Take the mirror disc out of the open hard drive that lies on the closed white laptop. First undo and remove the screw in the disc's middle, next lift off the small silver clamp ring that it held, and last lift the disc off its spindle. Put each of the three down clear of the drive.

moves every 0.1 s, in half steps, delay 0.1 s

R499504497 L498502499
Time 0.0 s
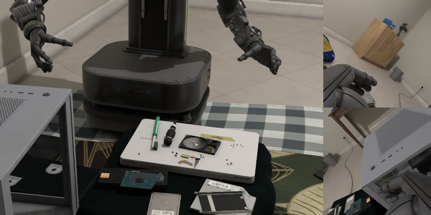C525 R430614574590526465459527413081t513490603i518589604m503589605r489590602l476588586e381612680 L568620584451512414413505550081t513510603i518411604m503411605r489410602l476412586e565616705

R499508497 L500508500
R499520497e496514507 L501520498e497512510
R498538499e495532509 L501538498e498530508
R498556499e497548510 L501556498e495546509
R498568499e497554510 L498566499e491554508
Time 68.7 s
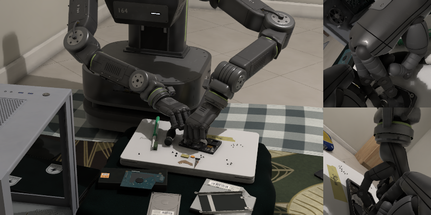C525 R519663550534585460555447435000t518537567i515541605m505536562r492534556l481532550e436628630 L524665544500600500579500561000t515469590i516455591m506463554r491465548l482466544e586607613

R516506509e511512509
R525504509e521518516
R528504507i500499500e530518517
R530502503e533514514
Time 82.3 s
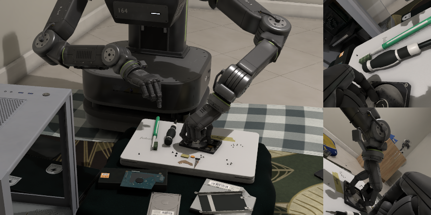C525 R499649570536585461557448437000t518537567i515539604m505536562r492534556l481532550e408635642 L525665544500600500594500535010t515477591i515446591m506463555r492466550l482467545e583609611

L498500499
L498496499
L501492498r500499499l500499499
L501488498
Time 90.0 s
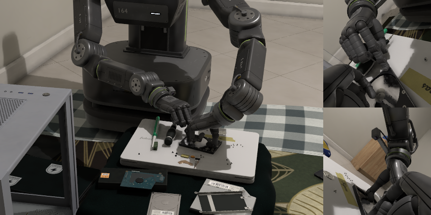C525 R520662555538581456553441438000t518537567i514541605m505536562r492534556l481532550e440640642 L527665541493600502591507460017t514481591i514440591m506464562r492466555l482467550e560600595

Ri500499500
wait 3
L498504496
hold
L497504498
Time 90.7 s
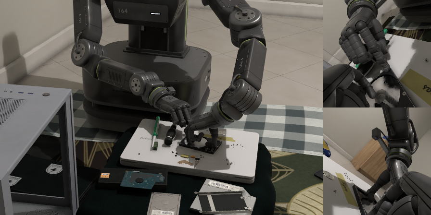C525 R520662555538581456553441438000t518537567i514541605m505536562r492534556l481532550e440640642 L527666541493600502591507460017t514481591i514440591m506464562r492466555l482467550e560600595

hold
Ri500499499 L499502497
L499500497t500499499
Ri500499500 L500498496
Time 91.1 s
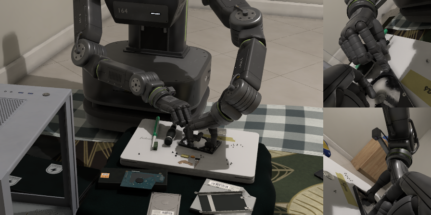C525 R520662555538581456553441438000t518537567i515540604m505536562r492534556l481532550e440640642 L527665542493600502591507460017t514482591i514440591m506464562r492466555l482467550e560600595

Ri499503501 L499498495
Ri500501501 L500498496
Ri500498499
hold
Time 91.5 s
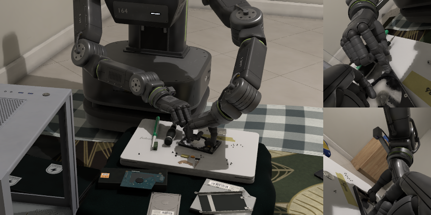C525 R520662555538581456553441438000t518537567i514541605m505536562r492534556l481532550e440640642 L527665542493600502591507460017t514481590i514440591m506464562r492466555l482467550e561600595

Ri500498499
Ri500498499
hold
Ri500499500
Ri500499500
R500506500 L501504494
Ri500499500
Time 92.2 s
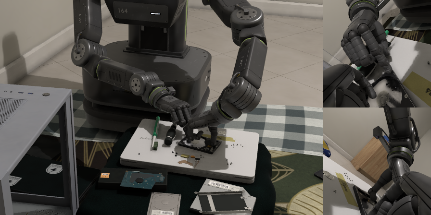C525 R520662555538581455553441439000t518537567i515539604m505536562r492534556l481532550e440640642 L527664542493600502591507460017t514481590i514440591m506464562r492466555l482467550e561600595

R500508500i500501500 L502504492502498501500
R499508497 L502504492
R499510497 L503504490502498501500
Ri499500500 L502504492502498501500
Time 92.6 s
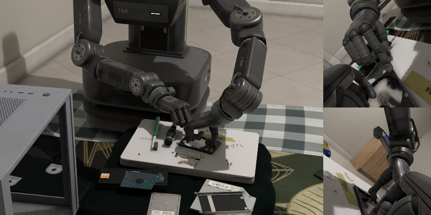C525 R520663556538581455553441439000t518537567i515539604m505536562r492534556l481532550e440640642 L527664541493600503592508461017t514481590i514440591m506464562r492466555l482467550e560600595

Ri499500500
Ri500501500 L501506494
Ri500501500
R501506498i500502501
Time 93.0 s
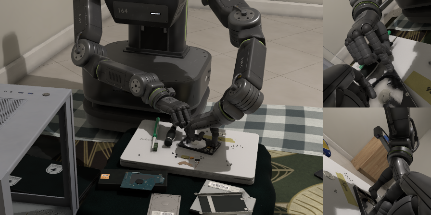C525 R520663556538581456553441439000t518537567i515539604m505536562r492534556l481532550e440641642 L527664541492600503592508462017t514481590i514440591m506464562r492466555l482467550e559600594

Ri500501500
Ri499502501
Ri499502501
hold
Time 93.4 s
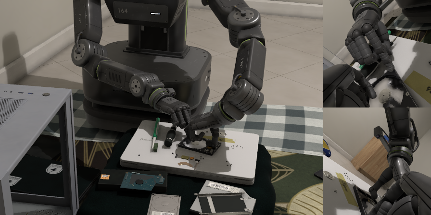C525 R520663556538581456553441439000t518537567i515539604m505536562r492534556l481532550e440640642 L527665541492600503592508462017t514481590i514440591m506464562r492466555l482467550e559601594

hold
hold
hold
R498508499 L500506496
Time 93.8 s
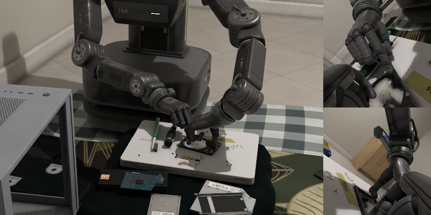C525 R520663556538581456553441438000t518537567i514541605m505536562r492534556l481532550e440641642 L527665541492600503592508462017t514481590i514440591m506464562r492466555l482467550e559601594

R498512499 L500510496
R498516499i500499500 L500514496
R501518498i500499500 L500514496
R501520498 L499516495
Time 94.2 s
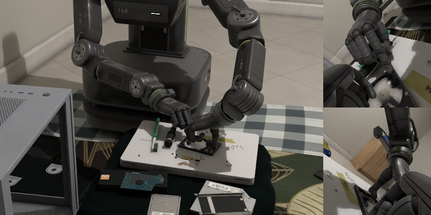C525 R520664556539581455552441439000t518537567i514543605m505536562r492534556l481532550e440641642 L527666541492600503592508462017t514481590i514440591m506464562r492466555l482467550e558601594

R499504497i500497499 L500504496
R499500497
Ri501496499
Ri501496499
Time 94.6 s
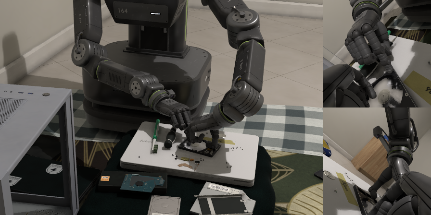C525 R520664555538581455553441439000t518537567i514541605m505536562r492534556l481532550e440641642 L527666541492600503592508462017t514481590i514440591m506464562r492466555l482467550e558601594

hold
Ri500497499
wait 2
R500508500 L499508495
R500510500 L499510495
R500512500 L499512495
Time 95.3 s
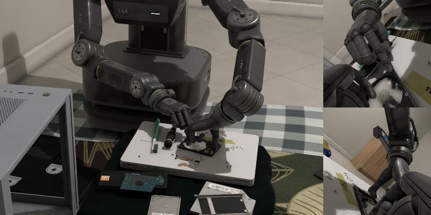C525 R520664555538581455553441439000t518537567i515539604m505536562r492534556l481532550e440641642 L527666541492600503592508462017t514481590i514440591m506464562r492466555l482467550e558601594

R501514498i500499500 L500514496
R501516498 L501514494
R501516498 L501514494
R499518497 L499514493
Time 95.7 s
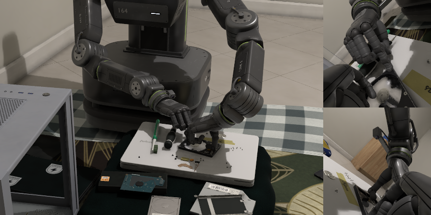C525 R520665556539581455553441439000t518537567i514540605m505536562r492534556l481532550e440641642 L527667541492600503592508462017t514481590i514440591m506464562r492466555l482467550e557603594

R499518497 L499514493
R498520499 L499514495
R498520499i500499500 L501514494500500500500
L501512494
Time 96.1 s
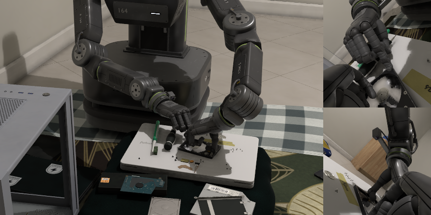C525 R520666556539581455552441439000t518537567i514540605m505536562r492534556l481532550e440641642 L527669541492600503592508462017t514481590i514440591m506464562r492466555l482467550e555603594

L501510494
hold
Ri500497499
Ri500496499
